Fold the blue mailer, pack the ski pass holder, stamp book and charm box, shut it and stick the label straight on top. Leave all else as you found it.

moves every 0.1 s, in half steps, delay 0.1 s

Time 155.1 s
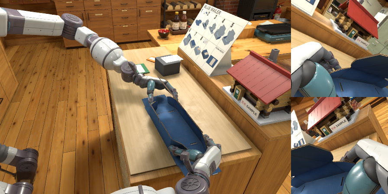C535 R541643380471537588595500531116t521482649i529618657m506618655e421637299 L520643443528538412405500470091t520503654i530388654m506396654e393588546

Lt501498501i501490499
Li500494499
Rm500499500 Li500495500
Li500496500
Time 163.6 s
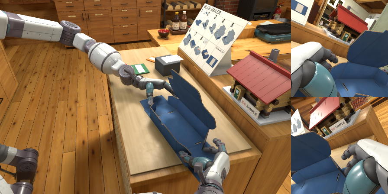C535 R543642372463538585592500539093t521504653i530637650m505600655e428632299 L520645444532544416406520474100t527501655i531363650m506398654e389597545

R507502510500494500500i500489504
R507504508i500488502
R507504508500498500500i500490501
R506504507i500491500
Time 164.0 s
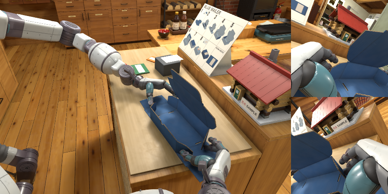C535 R545643374460537584590500543086t521504653i530620655m506599654e431630302 L520645444532544416406520474100t528501655i531363650m506398654e388597545

R506502505i500492500
Ri500490500
R502502501i500490500
Ri500490500
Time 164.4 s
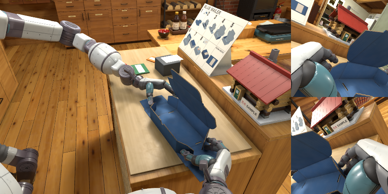C535 R545643374460538584590500543081t522503653i530610655m506599654e432630303 L520645444533544416406520474100t528501655i531363650m506398654e388597545

R501502502t500506501i500499500m500498500
Rt500508501
Rt500509500i500502500m500497500
Rt499506500i500499500
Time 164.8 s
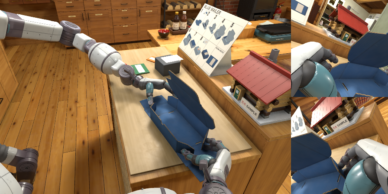C535 R545643375460538584590500543076t522507654i530608655m506598654e432630303 L520645444533544416406520474100t528501655i531363650m506398654e388597545

Ri500497500m500497500
Rt500503500i500496500m500496500
R502502501t500504500m500496500
Rm500496500
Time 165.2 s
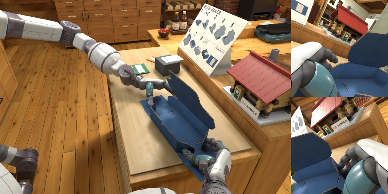C535 R545643375460538584590500543069t521510654i530605655m506595655e432630303 L520645444533544416406520474100t528501655i531363650m506398654e388597545

Rt500505500i500497500
Rt500505500i500497500m500497500
Rt500505500i500497500
Rt501505499i500497499m500496499
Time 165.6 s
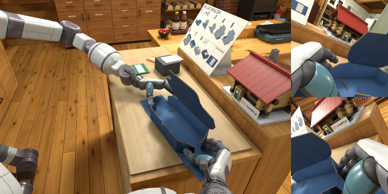C535 R545643375460538584590500543065t521513654i530603655m506593655e432630303 L520645444533544416406520474100t528501655i531363650m506398654e388597545

Rt501506499i500497499m500496499
Ri500496500m500495500
Rt500505500i500496500m500496500
Rt500506500i500496500m500496500
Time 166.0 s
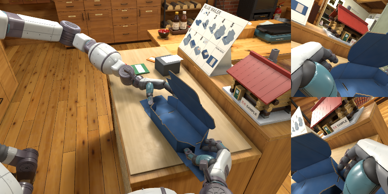C535 R545643375460538584590500543056t522517653i530599654m506588654e432630303 L520645444533544416406520474100t528501655i531363650m506398654e388597545

Rt500506500i500496500
Rt500506500i500496500m500497500
Rt500505500i500495500m500497500
Rm500497500
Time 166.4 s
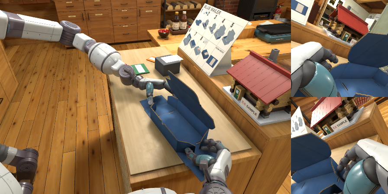C535 R545643375460538584590500543050t521521653i529597654m506585654e432630303 L520645444533544416406520474100t528501655i531363650m506398654e388597545

hold
Rm500498500
Rt500502500
R501502504t500505500i500496500m500498500
R500502506500498500500
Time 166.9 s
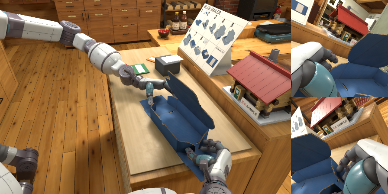C535 R545643375460538584590500543045t521522653i529595654m506581654e432630303 L520645444533544416406520474100t528501655i531363650m506398654e388597545

R499502511t500506500i500495500m500497500
R498502513500498500500
R498502515500498500500m500509500
R498504515i500498500
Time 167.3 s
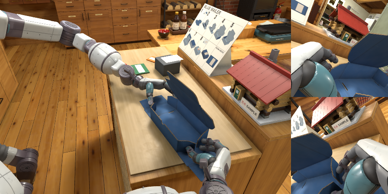C535 R545643376460538583590500544038t521527653i529591655m506579654e432630304 L520645444533544416406520474100t528501655i531363650m506398654e388597545

R496504516t500501500m500509500
R496504514
R496504514t500499500
R498502515i501501500m500501500
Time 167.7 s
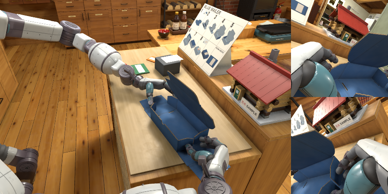C535 R544643379459538583590500544040t521528653i529589654m506589654e432631305 L520645444533544416406520474100t528501655i531363650m506398654e388597545

R498502515
R498502513
R495502512i500501500
R495502512
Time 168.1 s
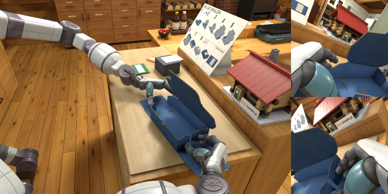C535 R544643381459538583590500544042t521527653i530589654m506590654e432631306 L520645444533544416406520474100t528501655i531363650m506398654e388597545

R495502512
R496502514
R494502514
R493502512
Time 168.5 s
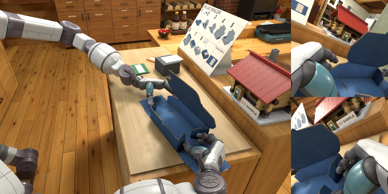C535 R543643384459538583590500544042t521527653i530589654m506590654e431632306 L520645444533544416406520474100t528501655i531363650m506398654e388597545

R493502512
R495500512
R495500510
R496500507t500499500
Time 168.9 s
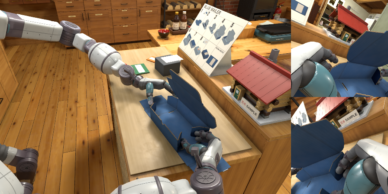C535 R541643386459538583590500544042t521527653i530589654m506590654e430634306 L520645444533544416406520474100t528501655i531363650m506398654e388597545

hold
R501500502
hold
hold
R500504500
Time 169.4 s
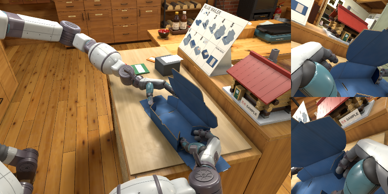C535 R541643387459538583590500544042t521527653i530589654m506590654e430634306 L520645444533544416406520474100t528501655i531363650m506398654e388597545

R501508502
R501512502 L501504496
R502510499 L501500496
L499496496498498501500
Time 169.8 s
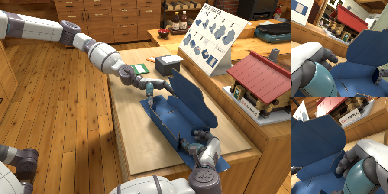C535 R541644387459537583590500544042t521527653i530590654m506589654e430634307 L520645444533544416406520474100t527501655i531363650m506398654e389597545

L497496497495496504500
L493494498492492507500t497500500e511466507
L489492497490490509500t500501500e511458509
R500506500 L488492495491488511500t499500500e511458509
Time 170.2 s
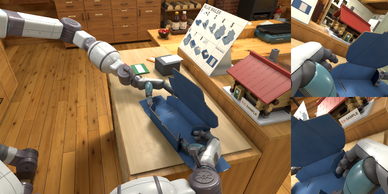C535 R541644387459537583590499544042t521527653i530589654m507589654e430634307 L519643443535540415406514468101t521502655i531363650m506398655e390591546

L488500493491488513500t500499500e512464505
L487500491491488511500e512466505
L485500492493488511500e511472503
L487502491495490510500e509480502
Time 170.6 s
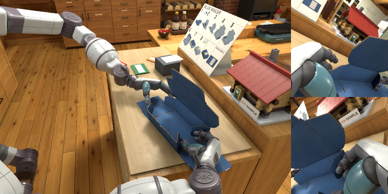C535 R541644387459537583590499544042t521527653i530589654m507589654e430634307 L516643442540538416409504459101t521501654i531363650m506398655e392585547

L494500493496494507500e508484500
L497502497t501500500e506492498
Le502496499
hold
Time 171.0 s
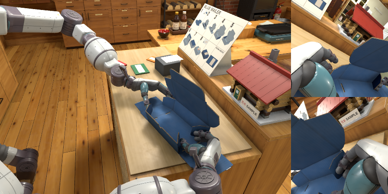C535 R541644387459537583590499544042t521527653i530589654m507588654e430634307 L515643441541537417410500456101t521502654i531363650m506398655e393583547

hold
hold
hold
L501502498
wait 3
L501502498501498498500
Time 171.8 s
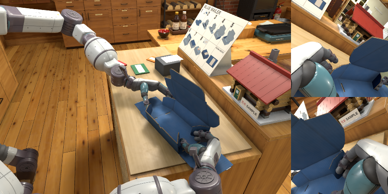C535 R541644387459537583590499544042t521527653i530589654m507588654e430634307 L515643441541538417410501456101t521502654i531363650m506398654e393583547

L501504498503498497500
L501506498507498494500
L501506498508498493500
L501506496508496493500
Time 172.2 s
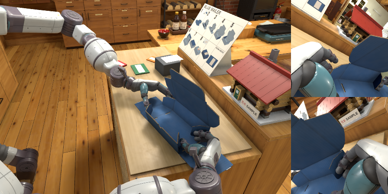C535 R541644387459537583590499544042t521527653i530589654m507588654e430634307 L515644441543539419411505455101t521502654i531363650m506398654e393583547

L501506496508496493500
L499506496508498491500
L499506498508498491500
L499508498508496493500
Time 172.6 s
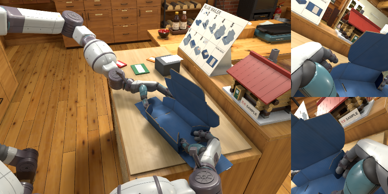C535 R541644387459537583590499544042t521527653i530589654m507588654e430634307 L515645440547542422412514454101t522502654i531363650m506398654e394585546

L501506498508496493500
L501506498508498493500
L501508498507498494500
Lm500499500
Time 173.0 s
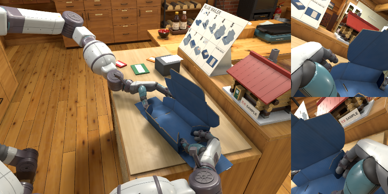C535 R541644387459538583590499544042t521527653i530589654m506589654e430634307 L514645440550544425414520453102t526503654i531363650m506398654e394585546

Lt495499500
Lt494500500
Lm500501500
Lt495499500m500509500
